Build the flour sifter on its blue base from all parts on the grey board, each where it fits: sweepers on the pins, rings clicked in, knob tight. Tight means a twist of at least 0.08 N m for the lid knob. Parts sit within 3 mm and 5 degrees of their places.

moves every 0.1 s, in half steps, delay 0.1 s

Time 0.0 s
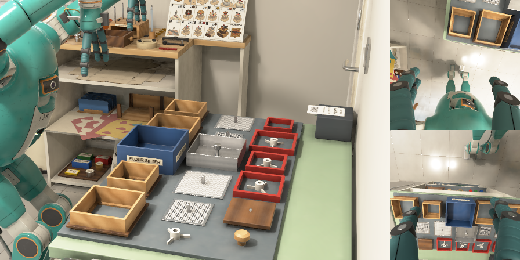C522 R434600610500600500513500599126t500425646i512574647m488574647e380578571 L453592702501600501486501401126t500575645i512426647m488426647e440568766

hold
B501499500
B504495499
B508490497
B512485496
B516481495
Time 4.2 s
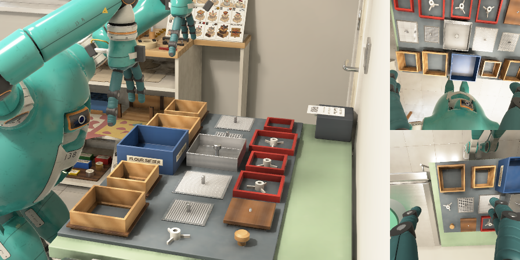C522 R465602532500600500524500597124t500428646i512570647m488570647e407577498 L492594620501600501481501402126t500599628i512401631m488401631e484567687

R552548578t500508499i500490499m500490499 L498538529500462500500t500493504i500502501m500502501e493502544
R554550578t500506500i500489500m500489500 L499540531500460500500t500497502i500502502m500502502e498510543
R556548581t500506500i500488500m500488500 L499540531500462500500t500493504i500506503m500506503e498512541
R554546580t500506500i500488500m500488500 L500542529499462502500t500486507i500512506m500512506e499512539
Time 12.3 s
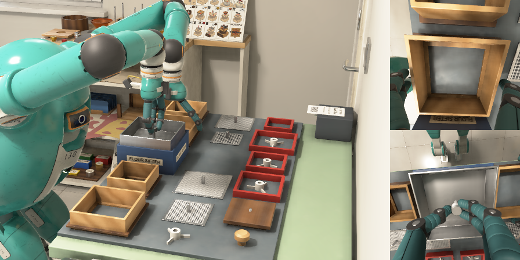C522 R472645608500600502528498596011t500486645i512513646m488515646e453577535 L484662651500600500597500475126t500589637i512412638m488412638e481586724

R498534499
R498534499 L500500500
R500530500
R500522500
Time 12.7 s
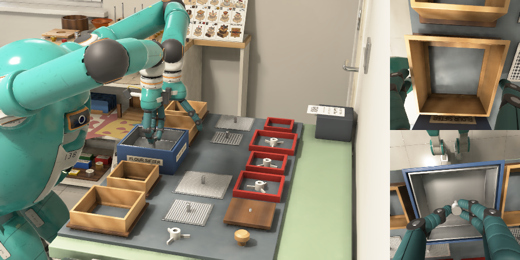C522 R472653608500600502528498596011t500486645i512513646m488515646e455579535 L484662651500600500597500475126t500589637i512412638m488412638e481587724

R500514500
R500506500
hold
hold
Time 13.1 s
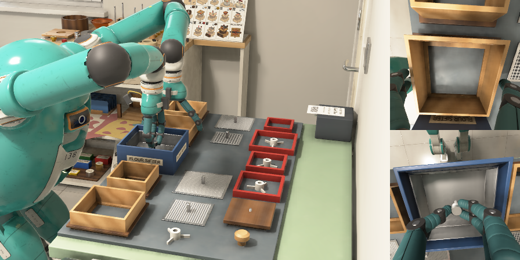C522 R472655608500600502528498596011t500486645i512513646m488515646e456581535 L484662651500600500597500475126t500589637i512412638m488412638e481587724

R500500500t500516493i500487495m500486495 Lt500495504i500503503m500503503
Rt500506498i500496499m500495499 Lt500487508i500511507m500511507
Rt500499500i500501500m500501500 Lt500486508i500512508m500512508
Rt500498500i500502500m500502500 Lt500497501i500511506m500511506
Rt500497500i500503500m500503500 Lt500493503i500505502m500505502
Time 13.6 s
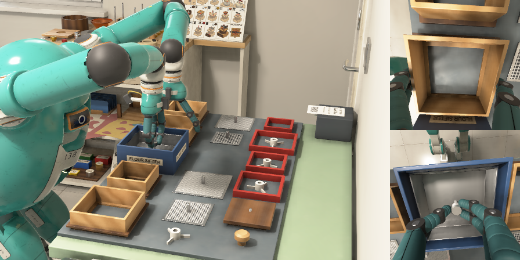C522 R472655608500600502528498596014t500484645i512515647m488516647e456581535 L484662651500600500597500475126t500581642i512418643m488418643e481587724

Rt500496500i500504500m500504500 Lt500482506i500512504m500512504
Rt500493500i500508500m500507500 Lt500473509i500517505m500517505
Ri500506500m500504500 L500502500
Lt500475508i500518506m500518506
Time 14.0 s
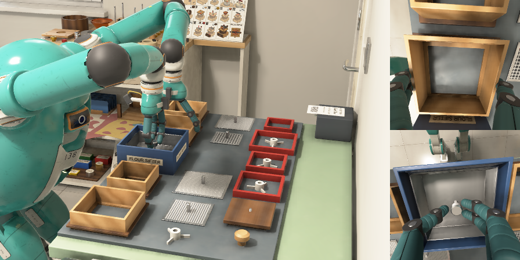C522 R472655608500600502528498596026t500479645i512521647m488522647e456581535 L484662651500600500597500475126t500579643i512420643m488420643e481587724

Ri500501500
R500498500
R500480500
R501458498 L500498500
R506444487498504499500 L498480499
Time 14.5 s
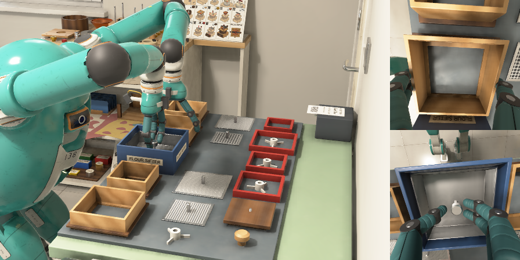C522 R472654608500600502528498596029t500476645i512523647m488523647e455581535 L484662651501600500597499475126t500579643i512420643m488420643e481587724

R515444469498510499500e473470480 L498458499
R527460443500520500500 L501438498
R536482421499530502500 L499426496e484470506
R541494408499536502500 L496414491e484464497
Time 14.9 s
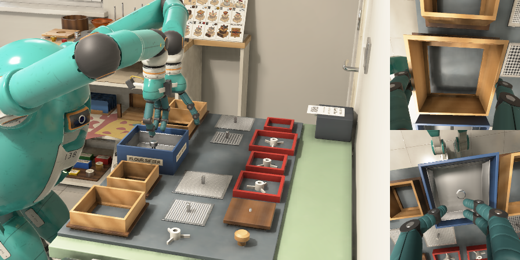C522 R475643601500600501535499593029t500476645i512523647m488523647e450576530 L484654651501600500597499475126t500579643i512420643m488420643e480584724

R544496405498536499500 L496408484e489464486
R544494405498536499500 L489418466e501464467
R542494404498536499500 L485440444e514464446
R542494404498536499500 L480478419e527470420
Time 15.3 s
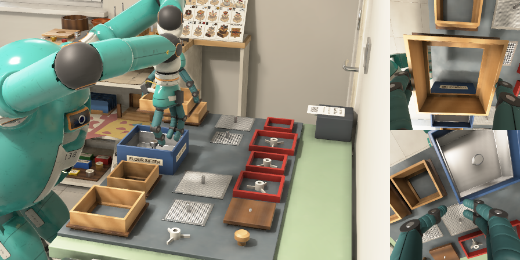C522 R485641581500600501559499581029t500476645i512523647m488523647e442578519 L483636647501600500597500475126t500579643i512420643m488420643e478576721

R544494405498536499500 L475510401e535478402
R544494405498534499500 L472524394e534484391
R541494410498532499500 L472526394e528490389
R530496432498526499500 L474524405498500501500e519498399
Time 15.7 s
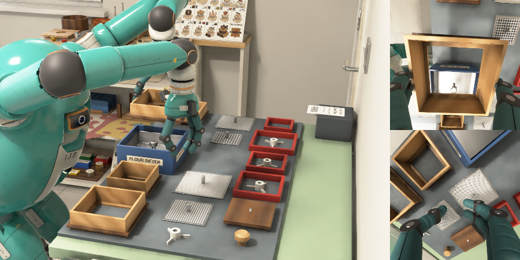C522 R494640561500600501578499562029t500476645i512523647m488523647e437580512 L478635628501600501597500475126t500579643i512420643m488420643e484571701

R522498454498518499500 L476520416e511500414
R511498478 L485512446
R504498493 L493506473
R500500500500500500500 L498502491
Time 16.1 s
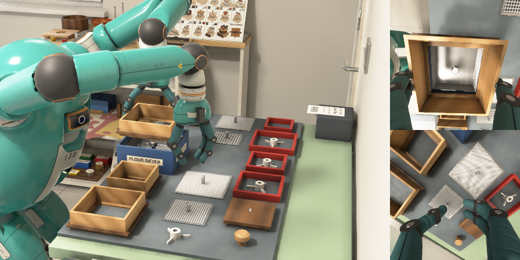C522 R499639550500600500586500551029t500476645i512523647m488523647e435581510 L473639610500600501597500475126t500579643i512420643m488420643e487570682

R499500502
hold
hold
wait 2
L500504500497502497500
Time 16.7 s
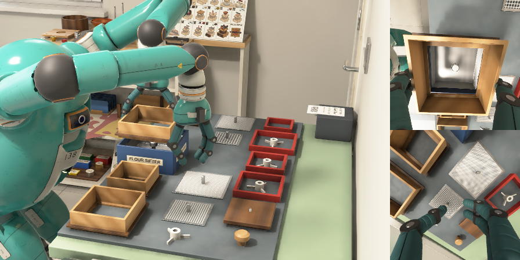C522 R499639550500600500586500551029t500476645i512523647m488523647e435581510 L473639609500600500597500475126t500579643i512420643m488420643e487571681

L502508499495502494500
L502510499493500494500
L502510499493500496500
L502510501
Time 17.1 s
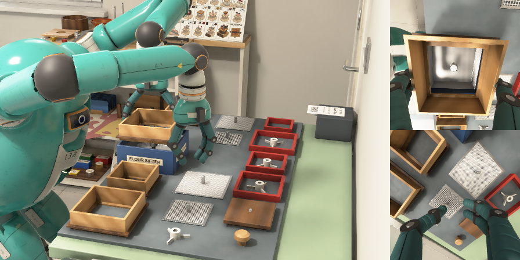C522 R499639550500600500586500551029t500476645i512523647m488523647e435581510 L473641609504600496596495474126t500579643i512420643m488420643e487571682

L502510501
L499508502
L496504505
L496502505
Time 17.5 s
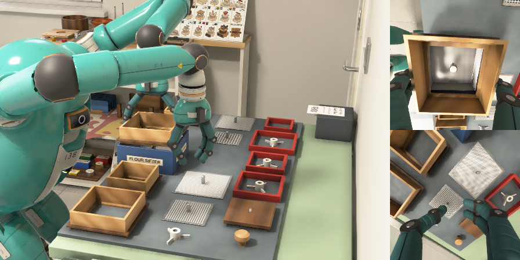C522 R499639550500600500586500551029t500476645i512523647m488523647e435581510 L473643609504600495596495474126t500579643i512420643m488420643e488572683

L499500504502500501500
L499504502504500501500
L501506498506500502500
L501508496507500504500
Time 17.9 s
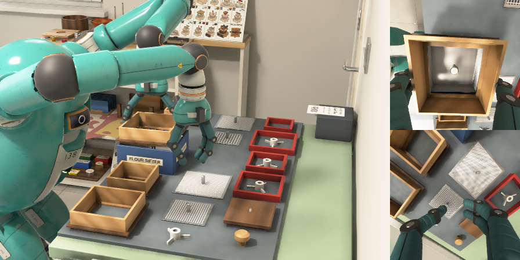C522 R499639550500600500586500551029t500476645i512523647m488523647e435581510 L473644610503600497596496474126t500579643i512420643m488420643e488572683

L501506496505500504500
L501504498
L501502498
L501504498
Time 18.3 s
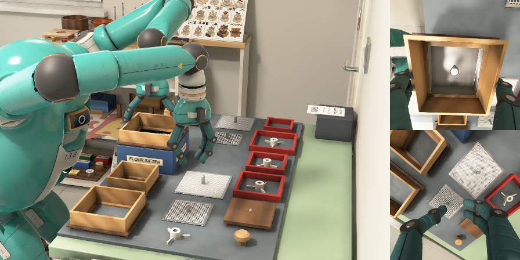C522 R499639550500600500586500551029t500476645i512523647m488523647e435581510 L473645609502600500597498474126t500579643i512420643m488420643e488573681

L501504498
L500502500
L500500500
hold
L500500500
R501502502t500503500i500497500m500497500 L500500500502500501500t500482506i500514505m500513505
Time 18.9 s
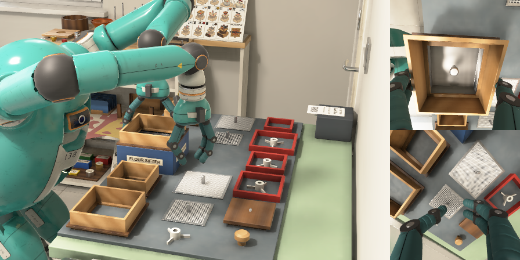C522 R499639550500600500586500551029t500476645i512523647m488523647e435581510 L474646609502600500597498474126t500579643i512420643m488420643e488573680

R505512518t500505499i500495499m500495499 Lt500494502i500505502m500504502
R510526536t500502500i500497500m500498500 Lt500501500i500499500m500499500
R516542561t500505499i500495499m500495499 Lt500502499i500498499m500498499
R521552577t500499501i500501500m500501500 L500494500t500503498i500497498m500497498
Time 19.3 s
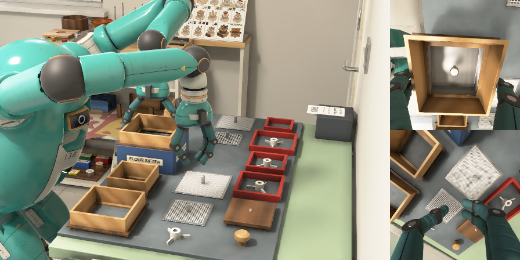C522 R501643555500600500586500551023t500480645i512519646m488520647e438582512 L473646609501600501597499474126t500581642i512418642m488418642e488573680

R521554579i500501500m500501500e549510546 L500478500i500497498m500497498
R517548570 L504464501500502500500i500498499m500498499
R512532545t500499500 L524458509500504500500t500504498
R506516521 L549460516500508500500
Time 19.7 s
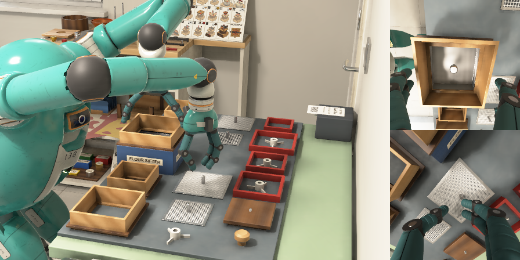C522 R505654571500600500586500551023t500479646i512519646m488520646e448585521 L474641609501600501596499473126t500583640i512416640m488415640e488572681

R504504507 L574474524500512500500i500499499m500499499
R501502504 L592492529500516500500t500501499
L599502531500518500500e508520531
L601502532500516500500
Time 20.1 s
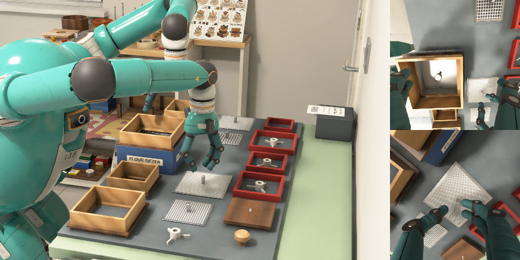C522 R505655573500600500586500551024t500479645i512520646m488520646e450586523 L491636614501600500593499464126t500587638i512415639m488415639e489574688

L599504531501516498500
L597510532501516498500
L597518532500516500500
L597526530500516500500
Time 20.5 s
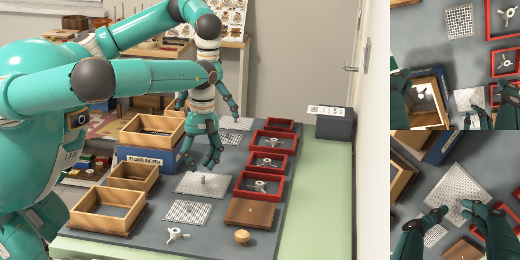C522 R505655573500600500586500551024t500479645i512520646m488520646e450586523 L512638621500600500588500453126t500587638i512415639m488414639e491579692

L595534530501516498500
L592538529501516498500
L589540530501516498500
L591540531501516498500
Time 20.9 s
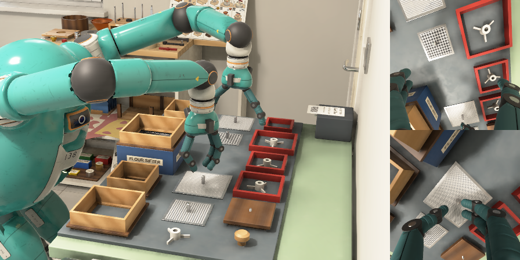C522 R505655573500600500586500551024t500479645i512520646m488520646e450586523 L532645628500600500582501442126t500587638i512415639m488414639e494587692

L593538531501516498500
L590538528501516498500
L584534526499514498500
L572530523499512498500
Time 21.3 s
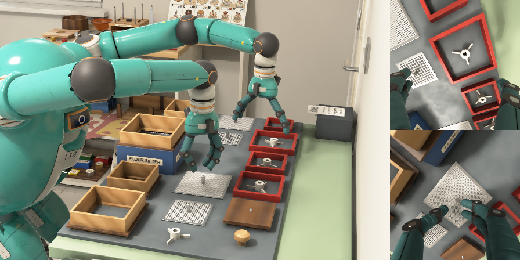C522 R505655573500600500586500551024t500479645i512520646m488520646e450586523 L552653634499600501574501433126t500587638i512415639m488414639e497595686

L548520514501508498500
L524510505
L508502500501502498500
L504500501
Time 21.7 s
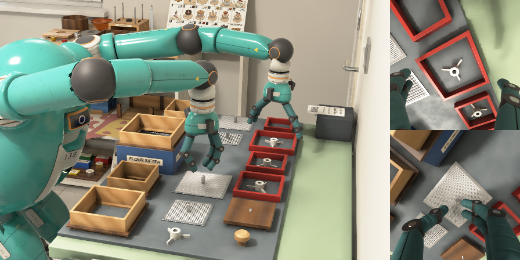C522 R505655573500600500586500551024t500479645i512520646m488520646e450586523 L561657637500600500571500430126t500587638i512415639m488414639e498601677

hold
hold
hold
R500518500
R502536501
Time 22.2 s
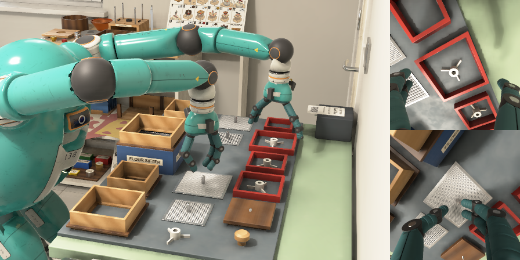C522 R505655573500600500586500551024t500479645i512520646m488520646e450586523 L561657637500600500571500429126t500587638i512415639m488414639e498601677

R502544501
R502538501
R502522501
R500508500
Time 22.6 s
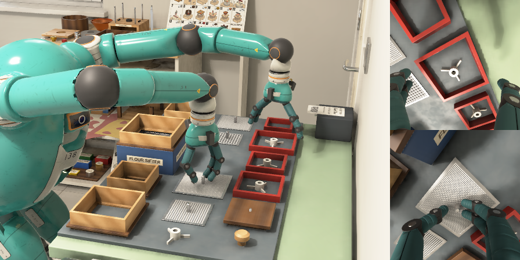C522 R506663573500600500586500551024t500479645i512520646m488520646e452590523 L561657637500600500571500429126t500587638i512415639m488414639e498601677

hold
hold
Rt500514498i500490499m500490499
hold
Rt500514498i500490499m500490499
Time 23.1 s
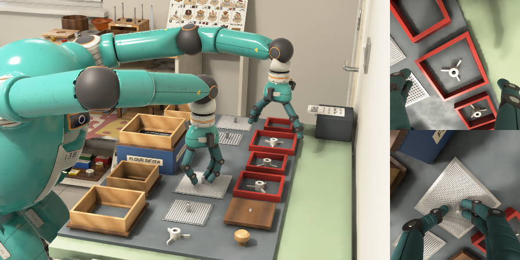C522 R506664573500600500586500551019t500482645i512518646m488518646e452590522 L561657637500600500571500429126t500587638i512415639m488414639e498601677

Ri500491498m500491498
Rt500504499
Rt500504498i500494498m500493498
Rt500505498i500493498m500492498
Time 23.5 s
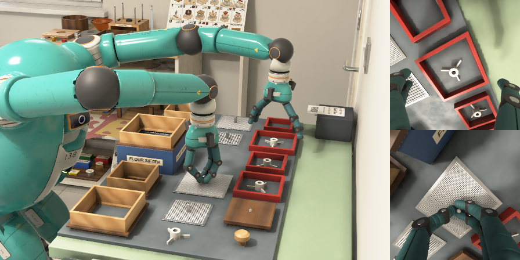C522 R506664573500600500586500551000t500495644i512506645m488507645e452590522 L561657637500600500571500429126t500587638i512415639m488414639e498601677

Rt500506497i500493498m500492497
Rt500504498i500497499m500497499
Rt500502499i500501500m500501500
Rt500501500
Rm500501500
hold
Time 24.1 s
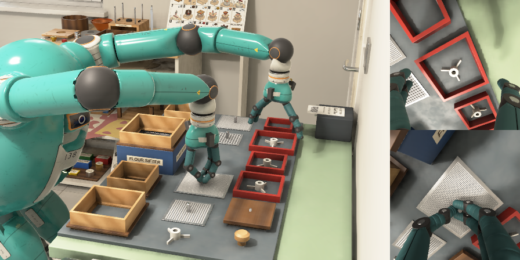C522 R506664573500600500586500551000t500496643i512505644m488504644e452590522 L561657637500600500571500429126t500587638i512415639m488414639e498601677

R500486500
R499468502
R497444503e491470504
R494426507e488460507
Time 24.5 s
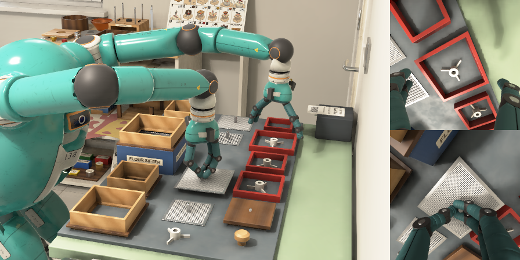C522 R506659573500600500586500551000t500496643i512505645m488505645e451589522 L561657637500600500571500429126t500587638i512415639m488414639e498601677

R491412510
R488406513
R487400517
R482402520e487456517
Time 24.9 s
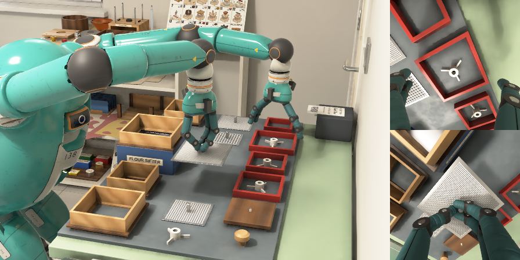C522 R503640575500600500586500551000t500496643i512505645m488505645e448581524 L561657637500600500571500429126t500587638i512415639m488414639e498601677

R467430536e487460517
R446470557500502500500e490470514
R432498568e494478513
R427506571e497480516
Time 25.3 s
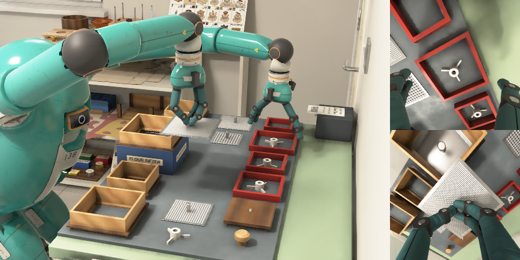C522 R494628584500600500586500550000t500496643i512505645m488505645e446573527 L561657637500600500571500429126t500587638i512415639m488414639e498601677

R427512571e501484519
R427512572e503482526
R430512567e506482531
R439510559e506484529
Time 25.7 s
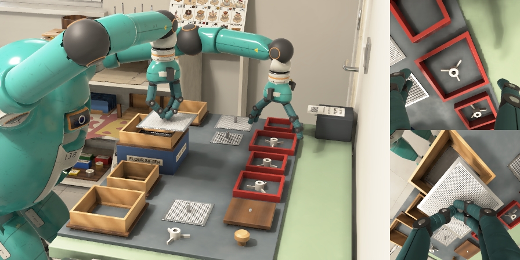C522 R479631599501600499587500550000t500496643i512505645m488505645e446569531 L561657637500600500571500429126t500587638i512415639m488414639e498601677

R456508543e506490523
R477504522e502494513
R491502510
hold
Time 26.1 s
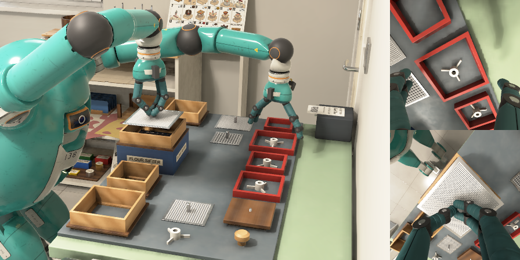C522 R470632607501600499587500550000t500496643i512505645m488505645e447566536 L561657637500600500571500429126t500587638i512415639m488414639e498601677

hold
R500500500
hold
hold
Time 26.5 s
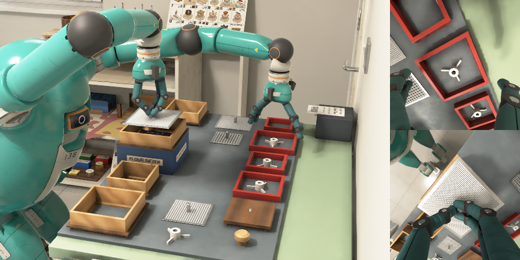C522 R470632607500600500587500550000t500496643i512505645m488505645e447566537 L561657637500600500571500429126t500587638i512415639m488414639e498601677

hold
R500504500496498499500 Lt500498502i500501502m500502502
R501508498492498498500 Lt500489507i500510507m500510507
R499510498490498497500 L500502500t500488507i500512507m500511507
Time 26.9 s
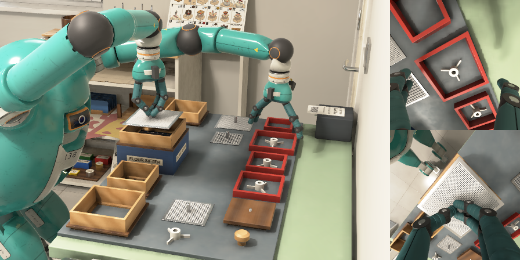C522 R470633607501600498586500551000t500496643i512505645m488505645e447566537 L561657637500600500571500429126t500586639i512415640m488415640e498601677

R498510499490498497500 Lt500488505i500514505m500513505
R500512500 Lt500491502i500513502m500514502
R500512500 Li500512501m500512501
R498510501 Lt500497500i500512500m500512500
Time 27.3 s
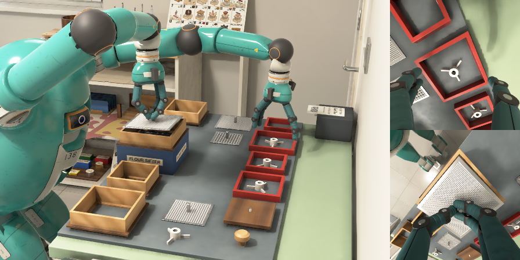C522 R470635607502600493586502551000t500496643i512505645m488505645e448565540 L561657637500600500571500429121t500571646i512432647m488433647e498601677

R496504505 L500502500t500496500i500512500m500512500
R496502505 Lt500491500i500512500m500511500
R498502506502500501500 Lt500490500i500512500m500512500
R499506502505500504500 Lt500490499i500512500m500512500
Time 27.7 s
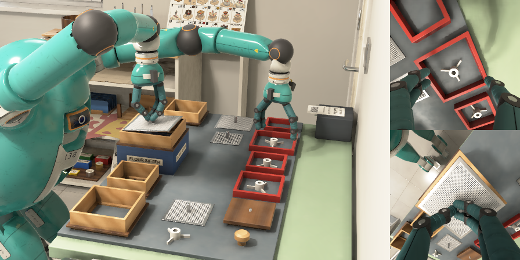C522 R470637608502600493586502551000t500496643i512505645m488505645e448566540 L561657637500600500571500429099t500563646i512447647m488447647e498601677

R501508496509500505500 Lt500491499i500512500m500512500
R502510494509500505500 Lt500491500i500512500m500512500
R503510497507500504500 Lt500491500i500512500m500512500
R503518497 L500502500t500490500i500512500m500512500
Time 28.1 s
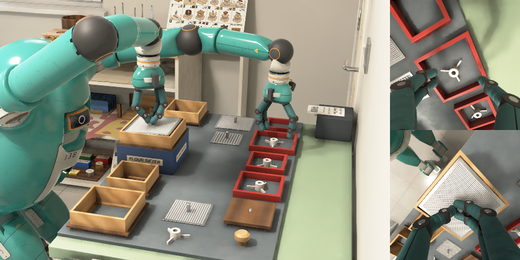C522 R470638607499600498586501552000t500496643i512505645m488505645e449568537 L561657637500600500571500429072t500552646i512462647m488461647e498601677

R501528498502500501500 Lt500490500i500512500m500512500
R498536499 Lt500490500i500506500m500507500
R500534500e508508502 L500502500t500488500i500505500m500505500
R500524500 L499516502t500488500i500504500m500504500
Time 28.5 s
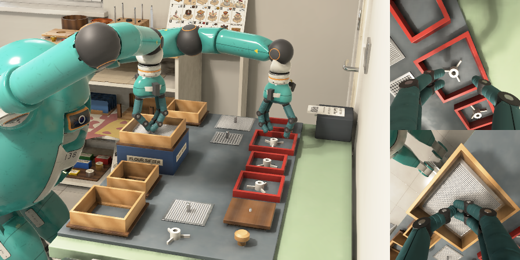C522 R470645607498600500586502552000t500496643i512505645m488505645e450571536 L561658637500600500571500429048t500539646i512473647m488473647e498601677

R500516500 L498532501t500488500
L499540502t500497499i500504499m500504499
R500502500 L500534500t500491498i500509498m500509498
L500520500t500497500i500502500m500502500
